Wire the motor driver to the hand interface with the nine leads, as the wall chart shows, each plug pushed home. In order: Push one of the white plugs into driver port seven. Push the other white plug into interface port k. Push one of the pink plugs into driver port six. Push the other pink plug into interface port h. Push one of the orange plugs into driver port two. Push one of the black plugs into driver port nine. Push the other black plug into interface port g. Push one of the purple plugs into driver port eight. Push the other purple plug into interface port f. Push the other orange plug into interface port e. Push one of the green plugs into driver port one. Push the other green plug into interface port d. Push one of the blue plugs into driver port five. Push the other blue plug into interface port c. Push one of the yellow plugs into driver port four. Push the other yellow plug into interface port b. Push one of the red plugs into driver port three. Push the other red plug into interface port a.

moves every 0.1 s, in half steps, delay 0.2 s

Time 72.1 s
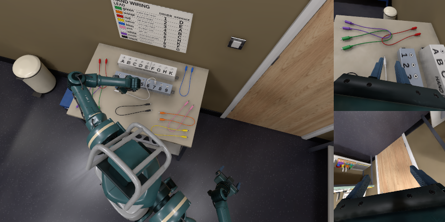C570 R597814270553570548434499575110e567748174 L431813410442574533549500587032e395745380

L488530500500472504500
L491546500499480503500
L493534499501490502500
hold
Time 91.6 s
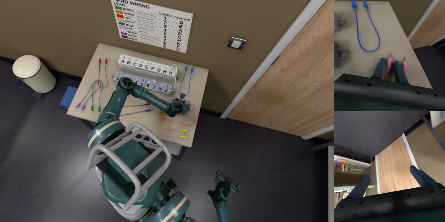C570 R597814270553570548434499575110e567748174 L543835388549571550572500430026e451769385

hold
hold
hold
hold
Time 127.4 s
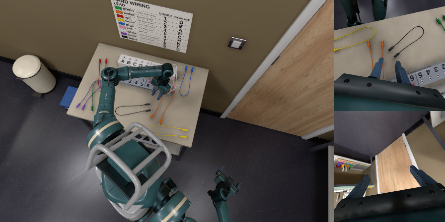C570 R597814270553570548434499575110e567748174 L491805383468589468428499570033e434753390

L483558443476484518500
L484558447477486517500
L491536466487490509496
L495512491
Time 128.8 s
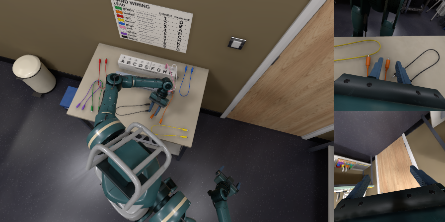C570 R597814270553570548434499575110e567748174 L486825365459571443419499558034e436765388

L499524498
L501516502
L500510500
hold
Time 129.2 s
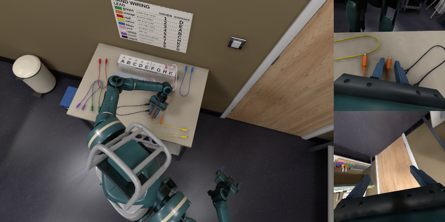C570 R597814270553570548434499575110e567748174 L485833364457571444420499560028e438769387

L500500500
L500500500500500500472
hold
hold
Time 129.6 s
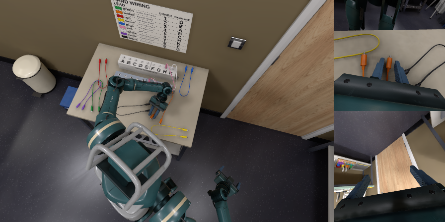C570 R597814270553570548434499575110e567748174 L485834364457571444420499560028e438769387

hold
hold
hold
hold
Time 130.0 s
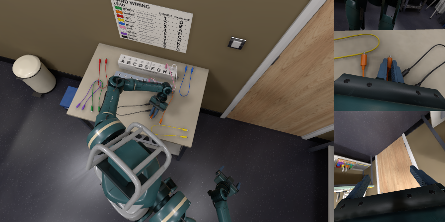C570 R597814270553570548434499575110e567748174 L485834364457571444420499560012e438769387

hold
L504472507501500497500
L508446511504500495500e491468509
L510436515507500496500
L510436515507500496500
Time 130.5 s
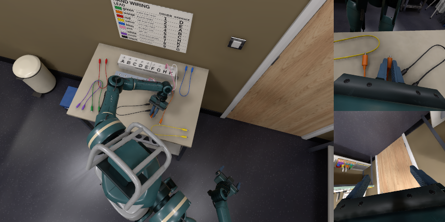C570 R597814270553570548434499575110e567748174 L486830365458572445420500560013e437768387

L516438516508500493500
L519440517510500492500
L522444520511500492500
L525444521511502492500
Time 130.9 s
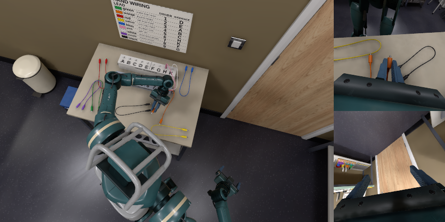C570 R597814270553570548434499575110e567748174 L489816369462577450420500560013e436761389

L528444521513502491500
L530446522515502490500e514466504
L530448522515502490500e514456504
L530448522515502490500
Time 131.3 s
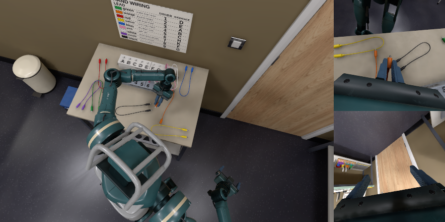C570 R597814270553570548434499575110e567748174 L494804373467585458421499561013e437755390

L530446522515502490500e512464500
L528446521516502487500
L525446521516502487500e504454498
L523442521516500487500
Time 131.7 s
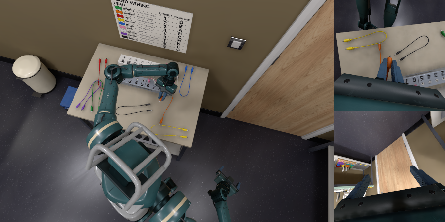C570 R597814270553570548434499575110e567748174 L501792378474591469422499562013e440747391

L521440521517500486500
L520442519517502486500
L520442519518502488500
L521438521519502485500e500464496
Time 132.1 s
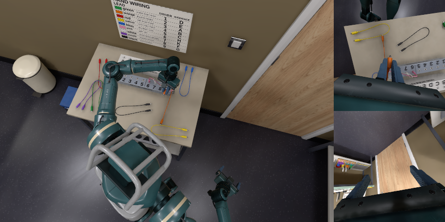C570 R597814270553570548434499575110e567749174 L506779383484597481422499563013e440738390

L520438519519504485500
L517438518519504485500
L517438518521502484500
L517438518520502482500
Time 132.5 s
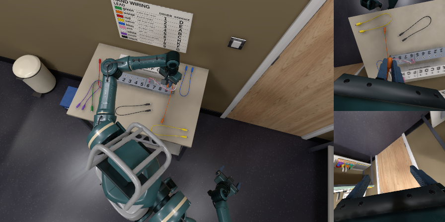C570 R597814270553570548434499575110e567748174 L510766387494600495423499564013e440731389

L517436518522504481500
L514440517520502482500
L509464509512502489500
hold
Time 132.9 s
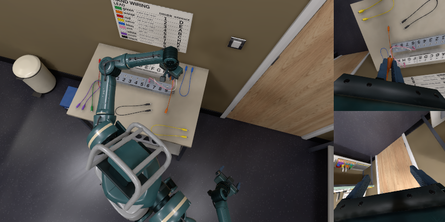C570 R597814270553570548434499575110e567748174 L514752391508599511424499566013e440726388

hold
hold
hold
hold
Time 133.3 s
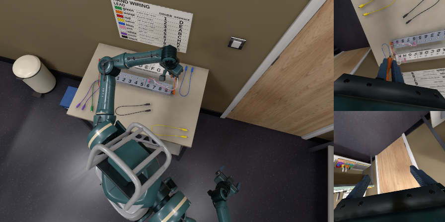C570 R597814270553570548434499575110e567748174 L515749392511598515425499566013e439724388

hold
L501484502504500498500
L503466501506500494500
L504460498508500493500e496478493
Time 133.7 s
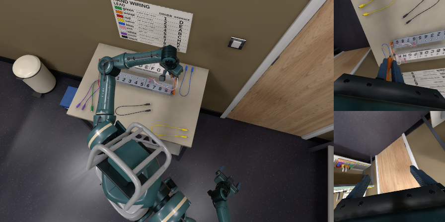C570 R597814270553570548434499575110e567748174 L515749392511598515425499566013e439724388

L502462499508502493500e492470490
L503462501508502493500e490468490
L501462502508500493500
L501462502508500493500
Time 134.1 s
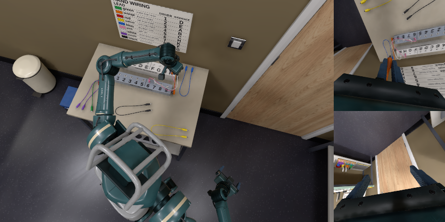C570 R597814270553570548434499575110e567748174 L515740392516597520425499567013e438720386

L503462501508502493500
L503462501508502493500
L503462501508500493500
L501462502508500493500
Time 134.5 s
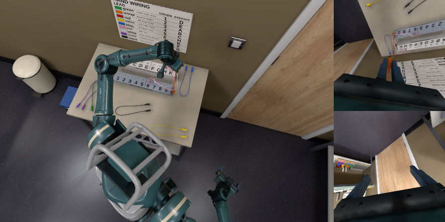C570 R597814270553570548434499575110e567748174 L516732392521594526426498567013e438716385

L501462502508502493500
L501462502507502492500
L501460502507500492500e495482491
L503460501510500492500
